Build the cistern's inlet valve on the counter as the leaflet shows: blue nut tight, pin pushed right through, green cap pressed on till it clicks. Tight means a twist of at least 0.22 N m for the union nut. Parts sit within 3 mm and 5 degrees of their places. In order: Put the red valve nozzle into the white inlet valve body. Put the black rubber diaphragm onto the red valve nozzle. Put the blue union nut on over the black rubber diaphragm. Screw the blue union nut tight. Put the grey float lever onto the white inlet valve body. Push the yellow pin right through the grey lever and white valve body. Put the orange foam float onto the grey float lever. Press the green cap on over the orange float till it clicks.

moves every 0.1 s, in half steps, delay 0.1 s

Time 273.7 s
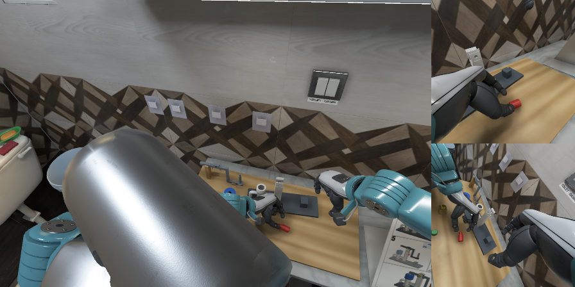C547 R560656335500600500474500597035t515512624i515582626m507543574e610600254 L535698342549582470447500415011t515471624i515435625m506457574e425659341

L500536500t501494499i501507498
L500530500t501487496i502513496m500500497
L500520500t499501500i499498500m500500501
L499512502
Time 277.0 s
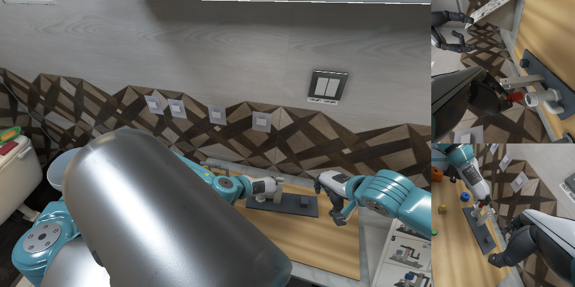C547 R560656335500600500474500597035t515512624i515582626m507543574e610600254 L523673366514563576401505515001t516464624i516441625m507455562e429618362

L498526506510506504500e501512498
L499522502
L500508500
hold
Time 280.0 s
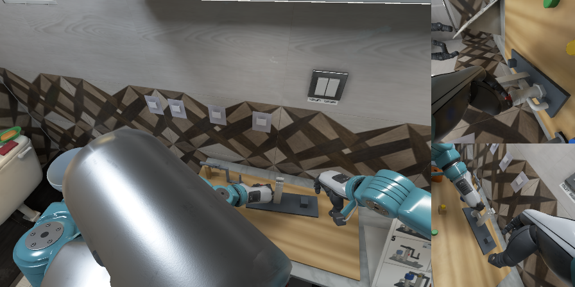C547 R560656335500600500474500597035t515512624i515582626m507543574e610600254 L523684367519561577402505520001t515464624i516441625m507455562e428627360

hold
Lt503491497i501509497
Lt501497499i500503499
Lt500501500i500499500
Lt500501500i500499500
Lt500502500i500498500
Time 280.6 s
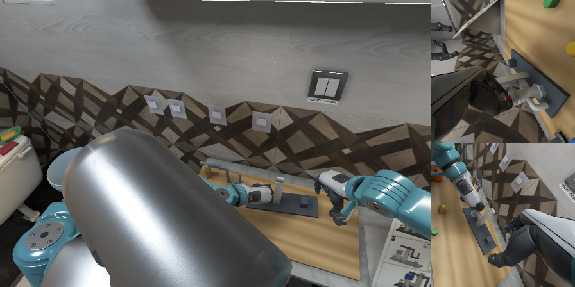C547 R560656335500600500474500597035t515512624i515582626m507543574e610600254 L523684367519561577402505520003t514465624i516440625m507455562e428627360

Lt501503500i500498500
L500498503t501506500i500495500m500500501
L500494503t500506500i499495500m500501505
L500478500t500505500i499496500m500501504
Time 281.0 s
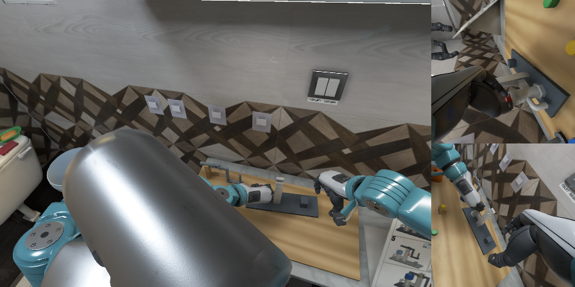C547 R560656335500600500474500597035t515512624i515582626m507543574e610600254 L523684367519561577402505520010t515470624i516435625m507455564e427627360

L494466500498498499500m500501507
L466470508486488498500i500499500m500500504
L434486514470478498500t500501501
L412504518460472497500m500500502e418486502
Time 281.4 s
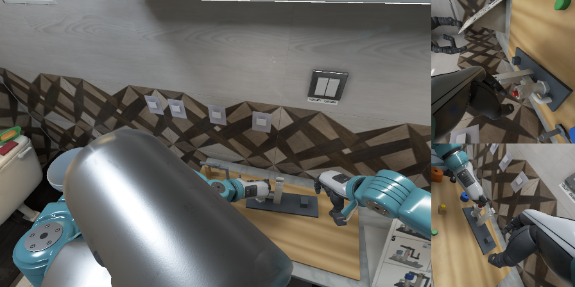C547 R560656335500600500474500597035t515512624i515582626m507543574e610600254 L516679368514569571401508511014t515473624i515433625m507456570e420623361

L402516520456470496500m500500502e409488494
L399522521454468494500e406488489
L401522519454468494500m500500502
L401522522456468496500m499500502
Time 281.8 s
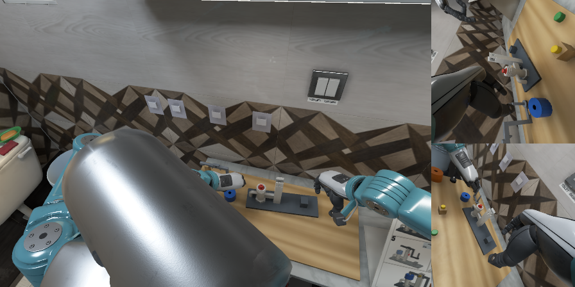C547 R560656335500600500474500597035t515512624i515582626m507543574e610600254 L494684371503588547402512485014t515474625i515433625m507456572e400621359

L401524525454468497500m499500502
L399524523454468497500m500500502
L402524523456470496500e427470468
L413528520460474497500e446472474
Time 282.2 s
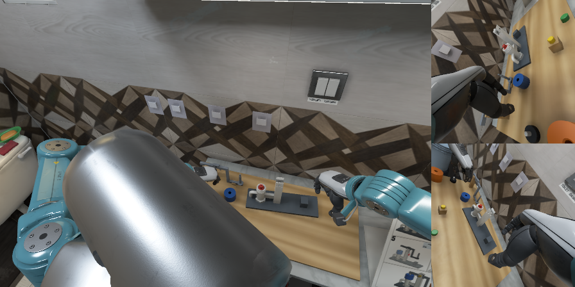C547 R560656335500600500474500597035t515512624i515582626m507543574e610600254 L472689374499599516409506460014t515474625i516433625m506457574e383616352

L430530519467478498500
L458532511480486498500
L483528504
L497518500
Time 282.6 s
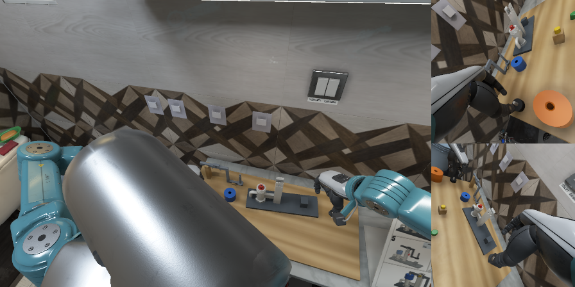C547 R560656335500600500474500597035t515512624i515582626m507543574e610600254 L462695376501600500414500449014t515474625i515433625m507457574e378615349

hold
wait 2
Lt500501500i500498501
Lt500509501i500488502m499499509
Lt500523502i502479502m498486535
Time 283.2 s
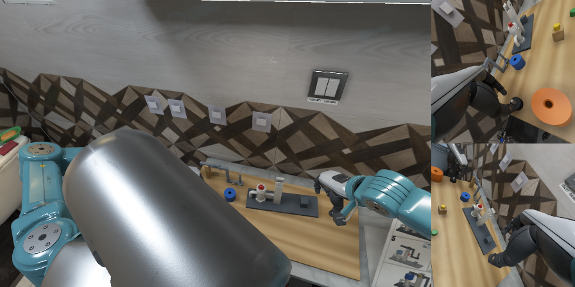C547 R560656335500600500474500597035t515512624i515582626m507543574e610600254 L462696376500600500414500450018t515475625i515429627m506457576e378616349

Lt501531500i505471499m497457548
L500502500t501530497i506474497m499443539
Li506483496m502457516
Li504492498m503475501
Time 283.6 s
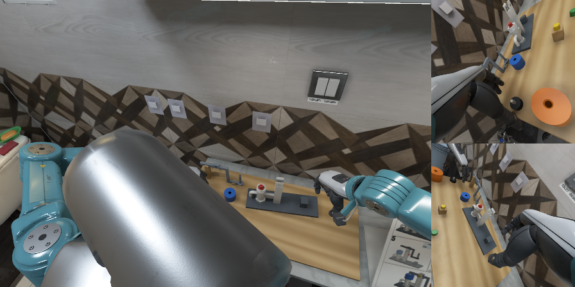C547 R560656335500600500474500597035t515512624i515582626m507543574e610600254 L463696376500600500414500450093t515509624i522396625m505405626e378616349

Lm502488499
hold
Lm500497500
hold
L500502500t500490501i500505501m500506500
L498510499t500485501i500511501m500511500
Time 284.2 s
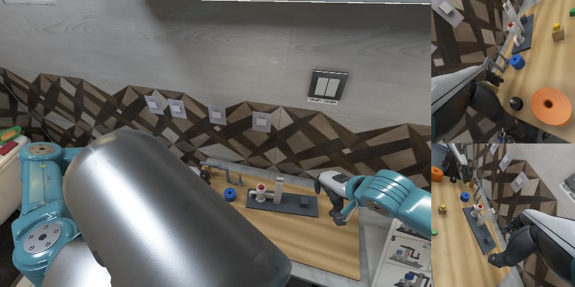C547 R560656335500600500474500597035t515512624i515582626m507543574e610600254 L463696376500600500414500450096t516512623i524394624m507394625e378616349

L500518497t500485501i500512501m500512500
L500526497t500487500i500511500m500512500
L500528500t499487500i500511500m500512500
L499524502t499486500i500511500m500512500
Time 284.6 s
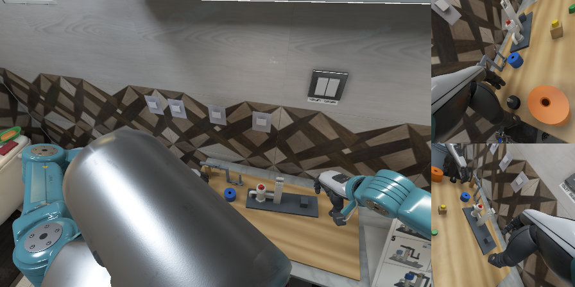C547 R560656335500600500474500597035t515512624i515582626m507543574e610600254 L462701376500600500414500450070t516494624i523409626m506409625e379619349

L500518500t500488500i500511500m500512500
L500514500t500496500i500511500m500512500
L500510500t500498500i500505500m500505500
Lt500498500i500505500m500505500
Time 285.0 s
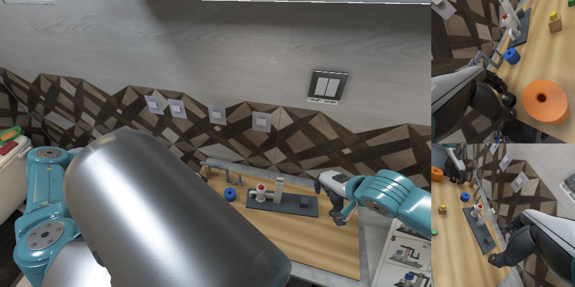C547 R560656335500600500474500597035t515512624i515582626m507543574e610600254 L462704376500600500414500450044t515482624i523423626m506424625e380620349

hold
L500500500i500503500
hold
Lt500496500i500505500m500505500
L500500500502500501500i500506500
